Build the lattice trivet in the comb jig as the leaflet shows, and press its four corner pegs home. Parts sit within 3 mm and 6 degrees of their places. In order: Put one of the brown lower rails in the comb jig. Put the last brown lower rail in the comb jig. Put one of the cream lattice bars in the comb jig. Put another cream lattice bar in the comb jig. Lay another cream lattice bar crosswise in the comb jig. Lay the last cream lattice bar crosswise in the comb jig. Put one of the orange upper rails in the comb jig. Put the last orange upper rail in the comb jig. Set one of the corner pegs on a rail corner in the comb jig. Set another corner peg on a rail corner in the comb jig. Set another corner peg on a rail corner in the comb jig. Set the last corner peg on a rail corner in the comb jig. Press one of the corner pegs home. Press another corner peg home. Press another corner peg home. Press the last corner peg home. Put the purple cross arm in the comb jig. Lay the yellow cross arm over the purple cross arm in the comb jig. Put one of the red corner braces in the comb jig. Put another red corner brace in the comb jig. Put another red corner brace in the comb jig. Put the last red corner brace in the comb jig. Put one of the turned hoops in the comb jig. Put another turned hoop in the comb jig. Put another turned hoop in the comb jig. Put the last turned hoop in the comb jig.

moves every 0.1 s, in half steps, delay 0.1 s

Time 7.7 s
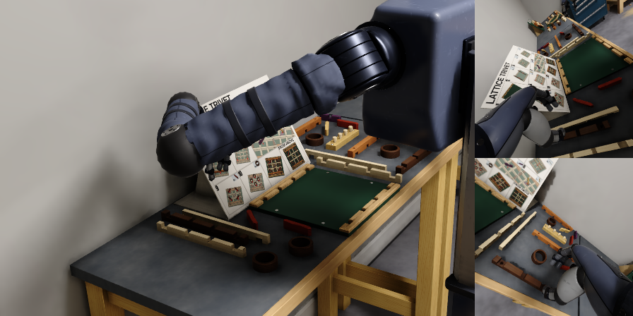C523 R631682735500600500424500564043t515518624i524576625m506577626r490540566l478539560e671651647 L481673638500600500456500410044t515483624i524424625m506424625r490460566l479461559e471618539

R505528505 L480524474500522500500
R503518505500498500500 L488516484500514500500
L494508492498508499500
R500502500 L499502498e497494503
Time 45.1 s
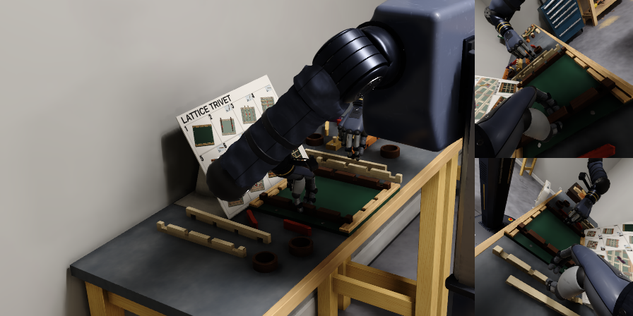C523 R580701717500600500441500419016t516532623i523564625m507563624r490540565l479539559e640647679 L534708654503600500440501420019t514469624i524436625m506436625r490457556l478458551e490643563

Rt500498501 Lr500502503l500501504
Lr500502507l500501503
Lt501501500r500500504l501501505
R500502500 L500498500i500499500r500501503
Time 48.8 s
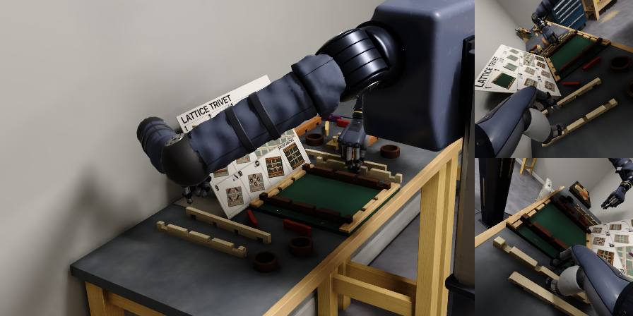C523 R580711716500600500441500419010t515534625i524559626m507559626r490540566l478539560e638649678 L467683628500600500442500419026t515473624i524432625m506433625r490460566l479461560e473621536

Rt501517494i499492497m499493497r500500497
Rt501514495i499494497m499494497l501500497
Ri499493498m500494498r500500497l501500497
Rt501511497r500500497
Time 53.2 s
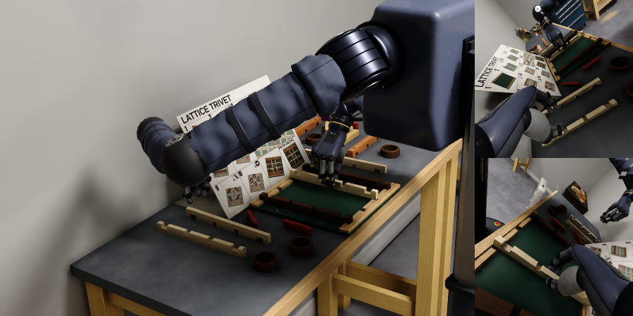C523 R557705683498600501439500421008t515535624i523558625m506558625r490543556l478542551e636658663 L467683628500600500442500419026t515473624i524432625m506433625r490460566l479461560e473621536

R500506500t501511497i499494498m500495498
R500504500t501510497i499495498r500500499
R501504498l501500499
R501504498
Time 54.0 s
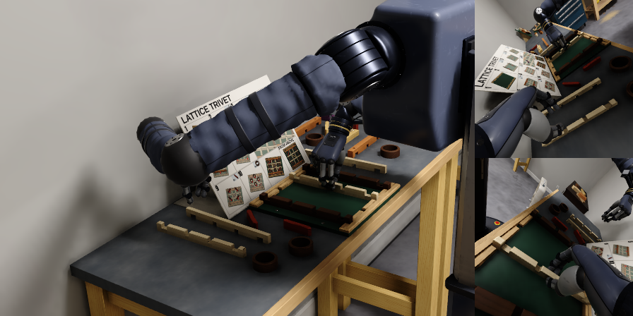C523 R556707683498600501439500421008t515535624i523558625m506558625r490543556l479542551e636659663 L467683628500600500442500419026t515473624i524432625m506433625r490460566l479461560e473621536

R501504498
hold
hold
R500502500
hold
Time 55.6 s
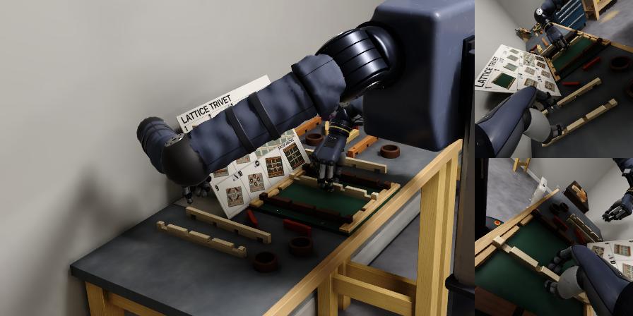C523 R556708683498600501439500421022t515528625i523565625m507565625r490540561l479539555e636659663 L467683627500600500442500419026t515473624i524432625m506433625r490460566l479461560e473621536

R500496500r500500502l500500502 L500502500
R500490500r500500502 L500508500
R502482501r500500502l500500502 L500518500
R502470501r500500502l500500502 L501530498e502506507
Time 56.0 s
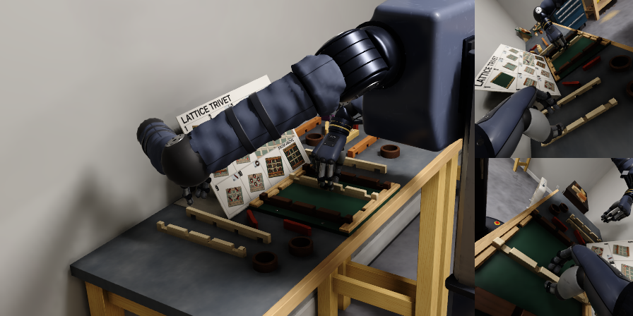C523 R556707683497600501439500421022t515528625i523565626m507566625r490540563l478539557e636659663 L467685628500600500442500419026t515473624i524432625m506433625r490460566l479461560e473621536

R501462502r500500503l501500502 L501538498
R501462504 L500540500
R505466514 L500542500
R510474532 L499542502
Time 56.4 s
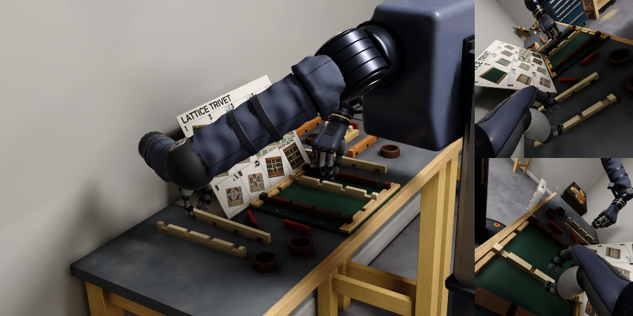C523 R557699684497600502439500421022t515528625i523565626m507566625r490540566l479539559e637657665 L467693627500600500442500419026t515473624i524432625m506433625r490460566l479461560e474624538

R515484550 L500540500
R521494566 L500536500
R527500576499498498500e489482532 L500534500
R526502580 L500530500
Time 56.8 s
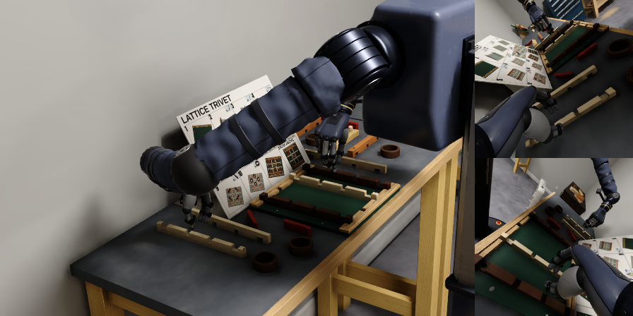C523 R561696696498600501439500421022t515528625i523565626m507566625r490540566l479539559e637654671 L467702627500600500442500419026t515473624i524432625m506433625r490460566l479461560e476628540

R524500581 L500524500
R525498582 L500518500
R526498580501498498500 L501516498
R528500580 L501514498
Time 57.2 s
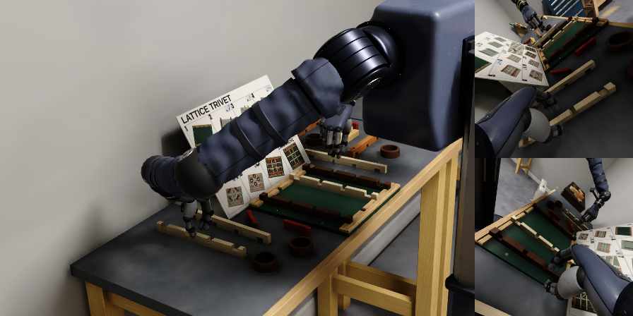C523 R566696714499600500440499420022t515528625i523565626m507566625r490540566l479539559e633649679 L467707627500600500442500419026t515473624i524432625m506433625r490460566l479461560e478630542

R525500575 L500514500
R521500566501500498500 L501512502
R515500550 L500508500
R510498532500498500500 L499504498
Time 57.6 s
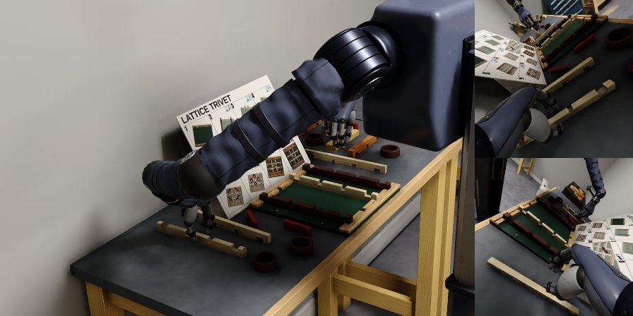C523 R571696728499600500440500420023t515528625i523565626m507566625r490540566l479539559e627641687 L467710628500600500442500419026t515473624i524432625m506433625r490460566l479461560e479632543

R505498518 L501502498
R502500509
R501500502
hold
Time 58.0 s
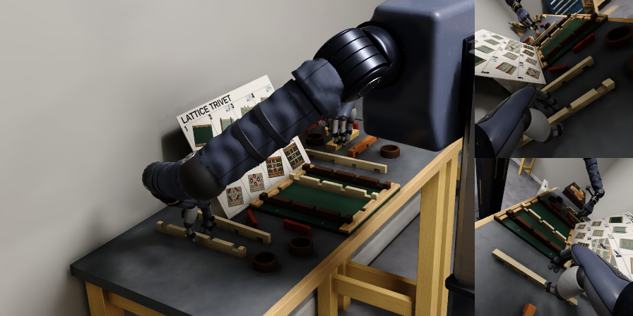C523 R572696733499600500441499419023t515528625i523565626m507566625r490540566l479539559e624637690 L467710627500600500442500419026t515473624i524432625m506433625r490460566l479461560e479632543

hold
R500500500 L500500500
hold
Lt500492500i500509500m500508500
Lt500496499i500502499m500502499
Lt501484496i499508498m500507498r500499498l500499498
Lt500497500i500505500m500505500r500499500l500499500
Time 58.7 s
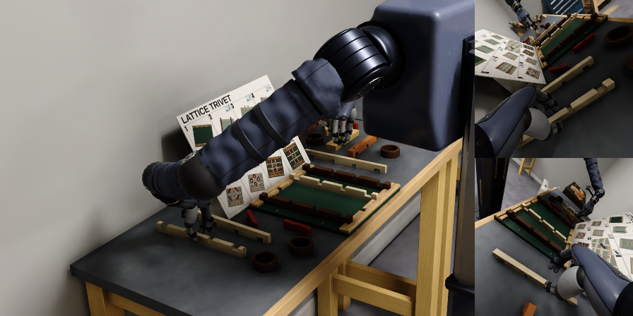C523 R572696734500600500441500419023t515528625i523565626m507566625r490540566l479539559e624637690 L467710627500600500442500419016t515468624i524437625m506437625r490460566l479461560e479632543

Lt499500501i500502501m500503501r500500501
Lt500499500i500499500m500501500r500500501l500500501
Lt502482493i499505497m500505496r500500498l500500498
Lt504471486i498512494m499512493r500500497
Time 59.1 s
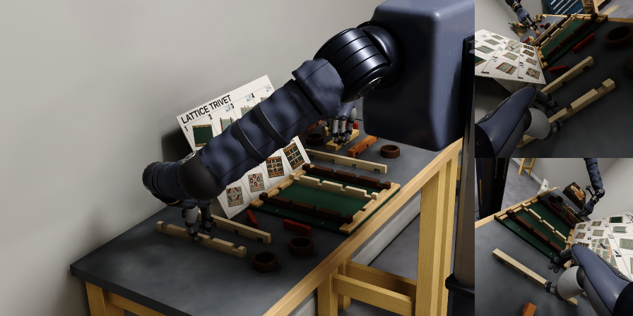C523 R572696734499600500441500419023t515528625i523565626m507566625r490540566l479539559e624637690 L467710627500600500442500419011t515465624i523440625m506440625r490460566l479460560e479632543

Lt503472486i498514494m499514493r500500497
R500500500 Lt503472486i497517493m499516492r500500497l501500498
Lr500500497l501499498
Lr500500497l501499498
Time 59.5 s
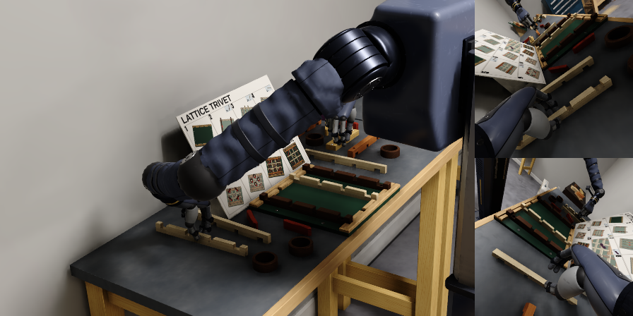C523 R572696734499600500441500419023t515528625i523565626m507566625r490540566l479539559e624637690 L467711627500600500442500419006t516461622i523440624m507441624r490459562l479460557e479632543

Lr500500497l500500498
L500496500
L500488500t503473487i498515494m498515493r500499497l500500498
L500474500
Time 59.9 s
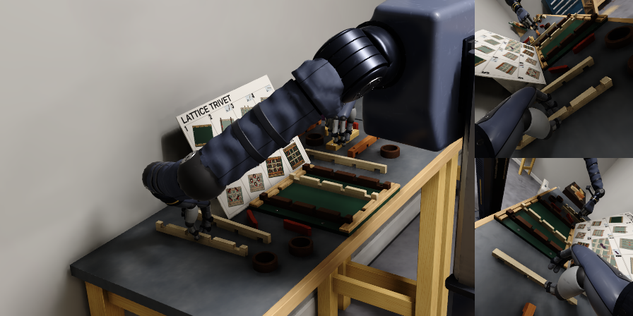C523 R572696734500600500441500419023t515528625i523565626m507566625r490540566l479539559e624637690 L467710627500600500442500419006t516462622i523441624m508441624r490460559l479460554e479632543

L500458500t502474488m498514494r500499498l500499498e485476488
L502450499
L507452496t502476489i498514495r499499498l500499498
L522460496i498513495m498513493
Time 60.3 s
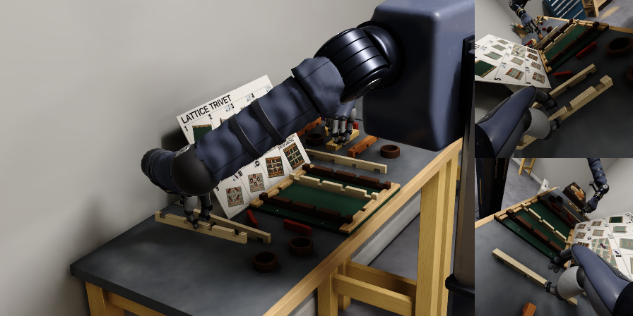C523 R572696734500600500441500419023t515528625i523565626m507566625r490540566l479539559e624637690 L467702627500600500442500419006t516462623i523441624m508441624r490459557l479459552e476628540

L540472490500502500500t502477490r499499499
L560484485t502478490m498512494r500499500
L575494483i499512495
L582498481
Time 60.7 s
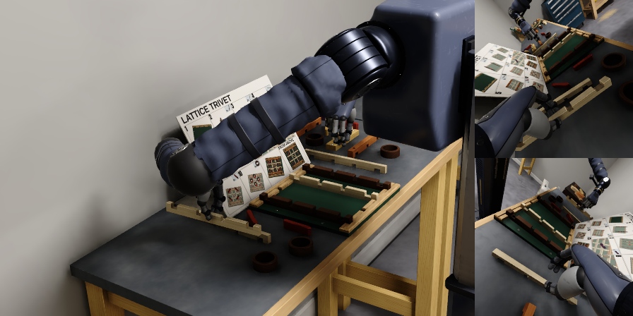C523 R572696734500600500441500419023t515528625i523565626m507566625r490540566l479539559e624637690 L478695625500600500441500419007t516462623i523441624m507441624r490458556l478458551e475625534

L584500479
L583500483501502498500
L580500487
L576498496e502504499
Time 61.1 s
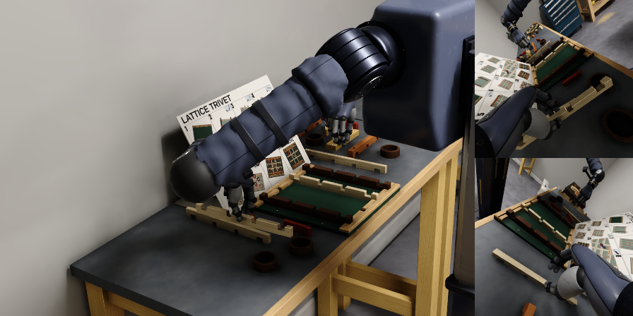C523 R572696734499600500441500419023t515528625i523565626m507566625r490540566l479539559e624637690 L494696621500600500441500420006t516462623i524441624m506441624r490457556l478458551e477626528

L573500505
L567498520
L561498533
L558498547
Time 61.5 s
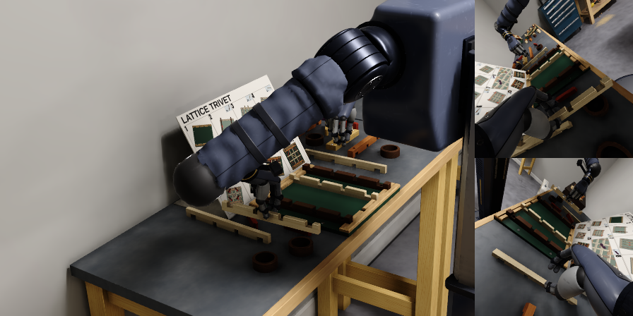C523 R572696734500600500441500419023t515528625i523565626m507566625r490540566l479539559e624638690 L512695624500600500440500420006t516462623i524441624m506441624r490457556l478458551e478628530

L553498556
L549496565
L548498569
L548498569
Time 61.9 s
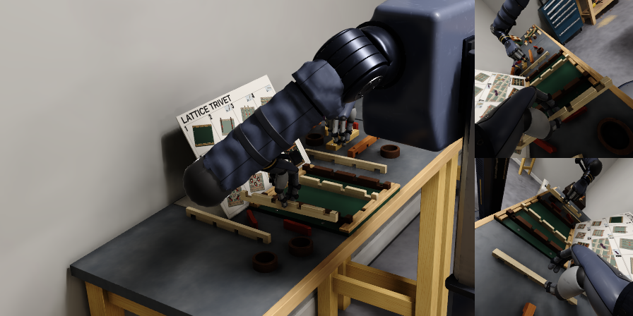C523 R572696734500600500441500419023t515528625i523565626m507566625r490540566l479539559e624638690 L523695637500600500440500420006t516462623i524441624m506441624r490457556l478458551e481635543

L548498569
L548498569t501478491
L548498567
L548498567
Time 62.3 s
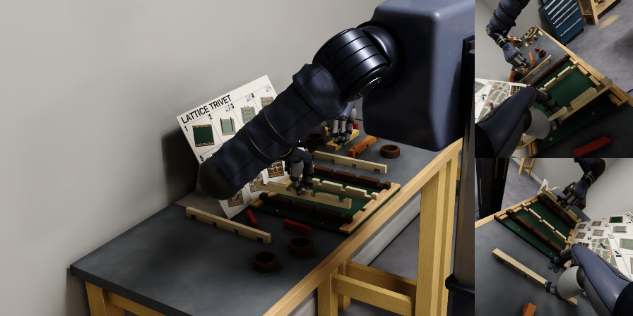C523 R572696734500600500441500419023t515528625i523565626m507566625r490540566l479539559e624638690 L532695651500600500440500420006t516462623i524441624m506441624r490457556l478458551e487641559

L548500567
L542504559
L533510546
L521516529t501478490i498511496m499511494
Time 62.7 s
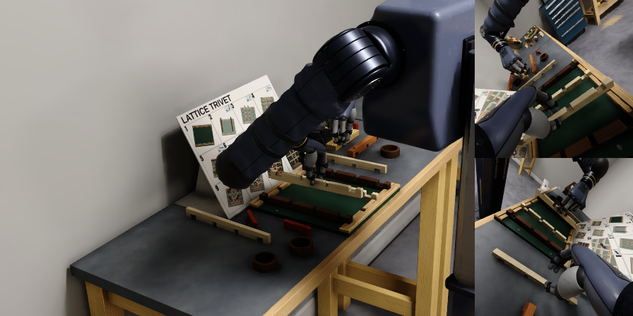C523 R572696734500600500441500419023t515528625i523565626m507566625r490540566l479539559e624638690 L543696667500600500440500420007t515463623i524441624m506441624r490457556l478458551e495643575

L509524511m499511495
L502526501
L500524500t502478490
L500518500
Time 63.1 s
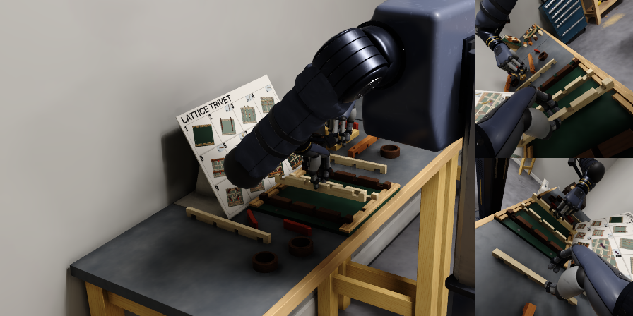C523 R572696734500600500441500419023t515528625i523565626m507566625r490540566l479539559e624638690 L546701669500600500440500420007t515462623i524441624m506441624r490457556l478458551e499644578

L500512500
L502506501
hold
hold
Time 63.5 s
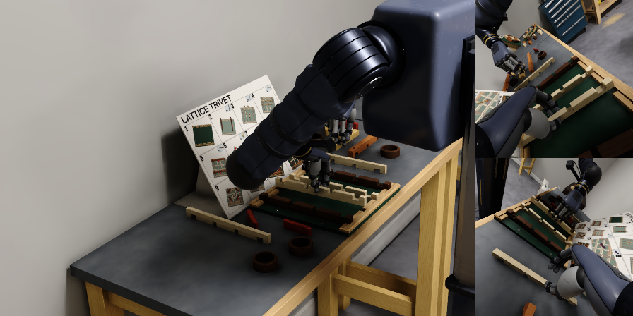C523 R572696734499600500441500419023t515528625i523565626m507566625r490540566l479539559e624638690 L546703670500600500440500420007t515462623i524441624m506441624r490457556l478458551e500645578

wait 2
L499502498502502501500
L498504493504502501500
L498506493
L499506496502500499500
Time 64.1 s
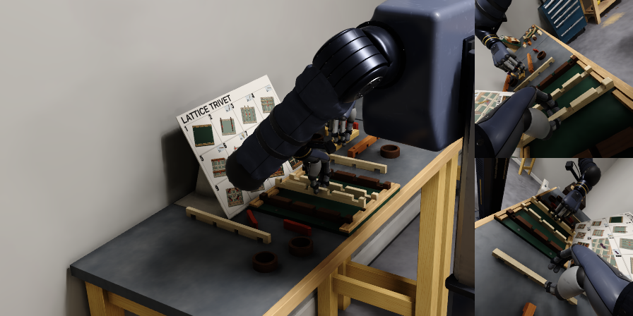C523 R572696734499600500441500419023t515528625i523565626m507566625r490540566l479539559e624638690 L545704669500600502440501420007t515462623i524441624m506441624r490457556l478458551e499646577

L501506498
hold
L500504500
L500504500
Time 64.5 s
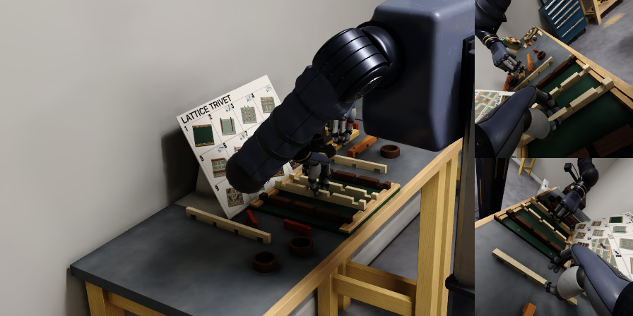C523 R572696734499600500441500419023t515528625i523565626m507566625r490540566l479539559e624638690 L545705668501600503440502420007t515462623i524441624m506441624r490457556l478458551e500646576

L500504500
L500504500
L501506498
L501506498
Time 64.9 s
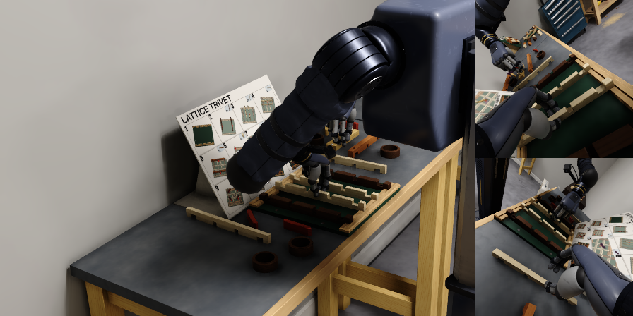C523 R572696734499600500441500419023t515528625i523565626m507566625r490540566l479539559e624638690 L545706669501600503440503420007t515462623i524441624m506441624r490457556l478458551e500646577

L500506500i497512495m500512494
L500506500
L501504498
L501502498
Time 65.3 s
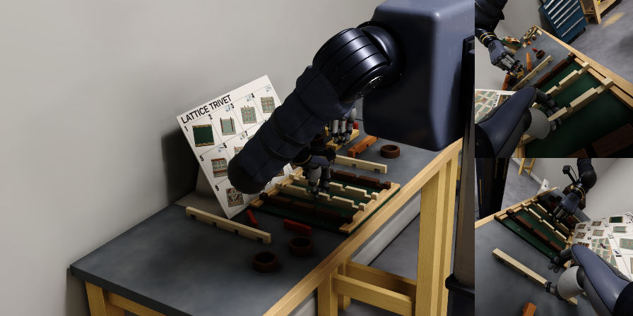C523 R572696734499600500441500419023t515528625i523565626m507566625r490540566l479539559e624638690 L545708669500600503440502420007t515462623i523441624m506441624r490457556l478458551e501647577

hold
L500502500
Lt502477490i499513495
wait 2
Lt501488496i498506498m499506497
Lt499500500i499500500m500501500
Lt500501500i499498500m500499500
Lt500502500i500497500m500497500
